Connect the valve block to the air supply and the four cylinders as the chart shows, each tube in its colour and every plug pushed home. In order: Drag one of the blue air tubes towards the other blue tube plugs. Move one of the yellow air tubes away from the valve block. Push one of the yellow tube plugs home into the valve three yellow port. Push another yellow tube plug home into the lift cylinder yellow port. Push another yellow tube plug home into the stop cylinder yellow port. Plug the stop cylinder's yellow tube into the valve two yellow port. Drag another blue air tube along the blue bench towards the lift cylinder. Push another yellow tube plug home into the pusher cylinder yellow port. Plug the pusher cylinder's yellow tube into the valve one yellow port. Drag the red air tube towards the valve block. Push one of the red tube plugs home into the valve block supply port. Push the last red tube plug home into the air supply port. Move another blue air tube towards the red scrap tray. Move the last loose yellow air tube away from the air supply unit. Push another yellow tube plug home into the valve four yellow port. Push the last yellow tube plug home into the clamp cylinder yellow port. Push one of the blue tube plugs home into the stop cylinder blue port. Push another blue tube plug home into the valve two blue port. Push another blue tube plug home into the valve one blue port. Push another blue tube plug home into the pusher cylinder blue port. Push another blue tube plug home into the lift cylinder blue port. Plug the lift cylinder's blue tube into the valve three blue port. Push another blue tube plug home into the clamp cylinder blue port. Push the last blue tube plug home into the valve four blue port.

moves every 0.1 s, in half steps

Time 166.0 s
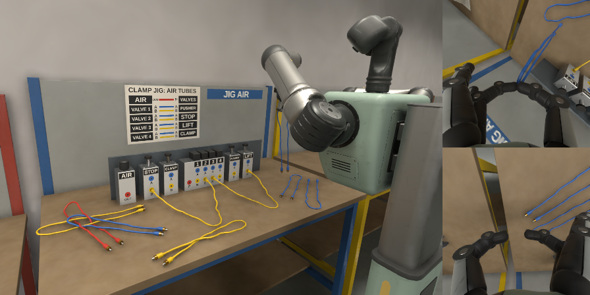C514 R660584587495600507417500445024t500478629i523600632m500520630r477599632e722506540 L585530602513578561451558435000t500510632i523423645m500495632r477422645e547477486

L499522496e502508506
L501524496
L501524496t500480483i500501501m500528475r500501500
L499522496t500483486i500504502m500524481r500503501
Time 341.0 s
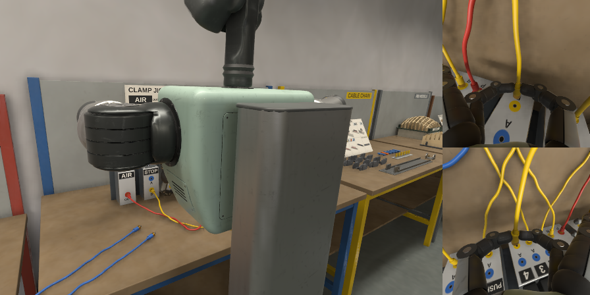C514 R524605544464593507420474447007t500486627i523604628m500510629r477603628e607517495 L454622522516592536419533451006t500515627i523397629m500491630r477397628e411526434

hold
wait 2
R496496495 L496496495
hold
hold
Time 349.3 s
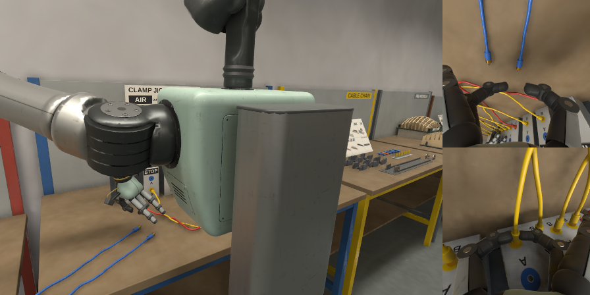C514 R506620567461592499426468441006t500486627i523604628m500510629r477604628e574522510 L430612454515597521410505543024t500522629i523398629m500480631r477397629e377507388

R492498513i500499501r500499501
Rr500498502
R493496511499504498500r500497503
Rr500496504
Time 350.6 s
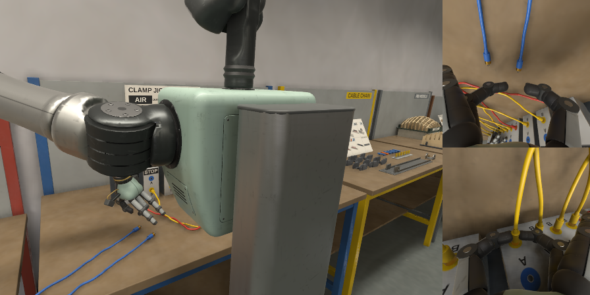C514 R505620567460592499427467440007t500486627i523603629m500510629r477602630e573522510 L430613454515597521410505543024t500522629i523398629m500480631r477397629e377507389

R494498508t500499500 L496542499500504500500
Rm500499500 L496548499500506500500
R495496506t500499499m500499499r500497503 L497546497
R495496504t500499500m500500499r500499502 L499544496500502500500
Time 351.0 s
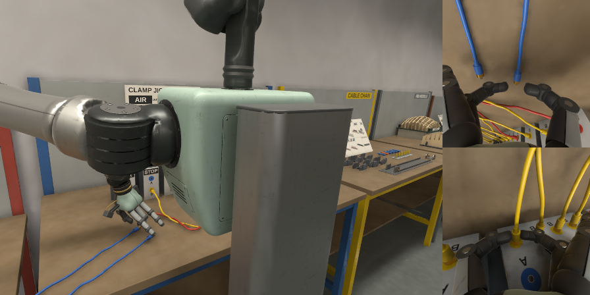C514 R505621568461592499427468440011t500484627i523603629m500513630r477604628e573522510 L429624454516597520412505546024t500522629i523398629m500480631r477397629e376514391

R496496501t500495500m500503500 L497536499e496540499
R498494501t500492501m500508500 L499530496
R504482499t500492501m500509500r500499501 L499522496
R512466492501506497500t500497501m500506501r500499501 L499514498
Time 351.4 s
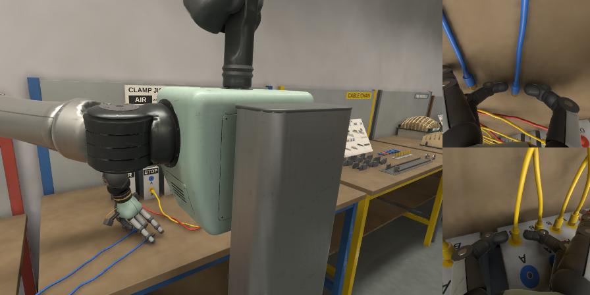C514 R506619567461592499426468440024t500478628i523603629m500520630r477602630e574521510 L429630454516597520412505546023t500521628i523398629m500480631r477397629e376520391

R512446473505508496500m500502501r500498501 L501508497
R506432452508508493500r500500499
R484430436515508489500r500501499e537458484 Lt500502502
R461432429520510485500m500499500e510454491 L501504496499502498500
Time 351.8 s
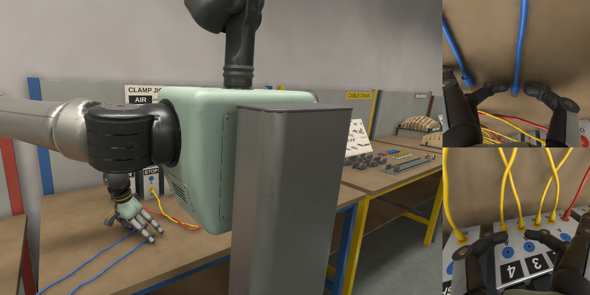C514 R505605557467594511421478442025t500478628i523603629m500521630r477602629e585514507 L429631454516597520412505547023t500521628i523398629m500480630r477397629e376520391

R441434439522510485500
R432440458520508485500 Lt500501502
R436450476517506488500 L501506497t500502503
R446460488514504491500
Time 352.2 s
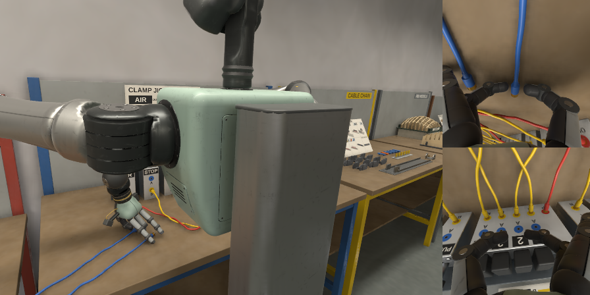C514 R491593549477594526417495445024t500478628i523603629m500520630r477603629e577505507 L429631454516597520412505547023t500521628i523398629m500480631r477397629e376520391

R460472494512504492500
R475482495508502493500
R486488496505502496500 Lt500503504
hold
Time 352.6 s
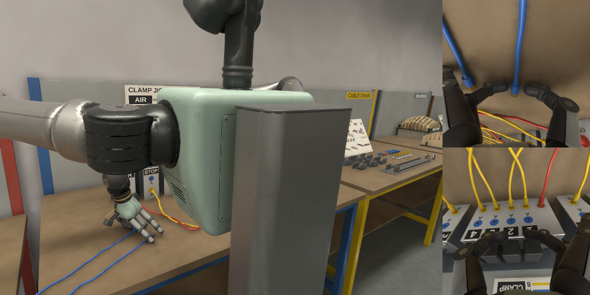C514 R487590549481593532415501447024t500478628i523603629m500520630r477603629e569502508 L429631454516597521412505547023t500521628i523398629m500480631r477397629e376520391

hold
Lt500504504
hold
Lt500504504
R502500499
R503500501
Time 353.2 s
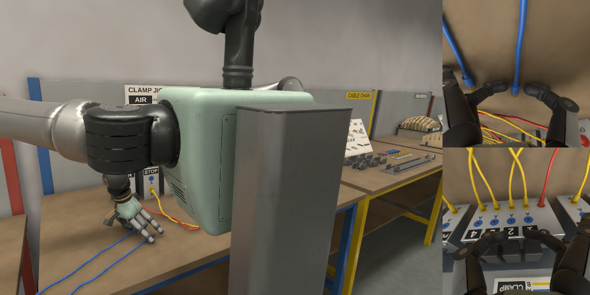C514 R487590549481593532415501447024t500478628i523603629m500520630r477603629e569502508 L429630454516597521412505547023t500521628i523398629m500480631r477397629e376520391

Lt500504505
Lt500505505
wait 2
L501504497t500499502m500504500
L501502496t500497501m500505500
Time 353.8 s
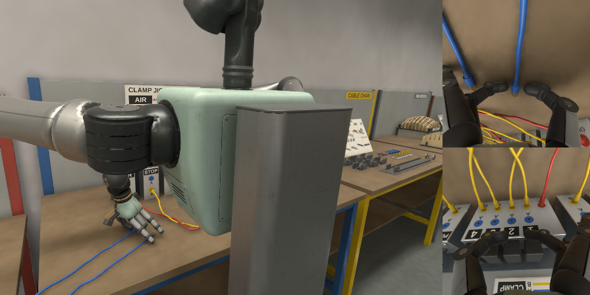C514 R487590549481593532415501447024t500478628i523603629m500520630r477603629e569502508 L429630454516597520412505547021t500521629i523398629m500481631r477397629e376520391

Lt500496500m500505500
Lt500496500m500505500
Lm500505500
Lt500497500m500505500
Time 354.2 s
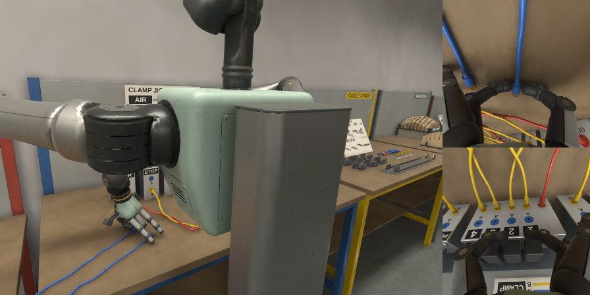C514 R487590549481593532415501447024t500478628i523603629m500520630r477603629e569502508 L429630454516597520412505547013t500517629i523398629m500486631r477397629e376520390

Lt500497500m500505500
Lt500501500m500501499
Lt500494496i500501501m500512492r500503503
Lt500487492i500504504m500522484r500506505
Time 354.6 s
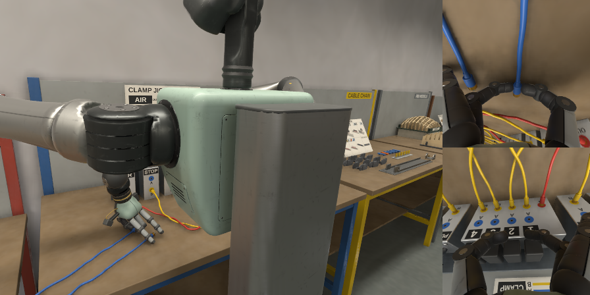C514 R487590549481593532415501447024t500478628i523603629m500520630r477603629e569502508 L429631454517597520412505547008t500516628i523398630m500490630r477398630e376520390

Lt500482488i500507506m500528477
Lt500484490i500507506m500524481r500506505
Lt500486493i500507506m500521486r500506505
Lt500486492i500508506m500523485r500506505
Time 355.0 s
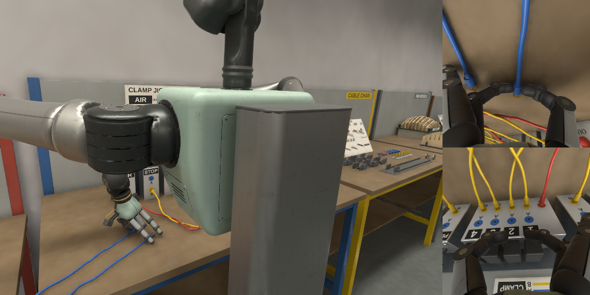C514 R487590549481593532415501447024t500478628i523603629m500520630r477603629e569502508 L429631453517597520412506547006t500515627i523401632m500490629r477404635e376520390

Lt500485491i500497497m500524483r500493494
Li500494494r500490492
Li500493493
Li500498499
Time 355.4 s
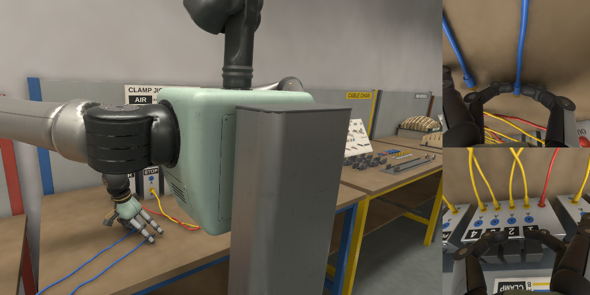C514 R487590549481593532415501447024t500478628i523603629m500520630r477603629e569502508 L429631453517597520412506547006t500515628i523397629m500490630r477398630e376520390

Li500503503
hold
Li500502502
hold
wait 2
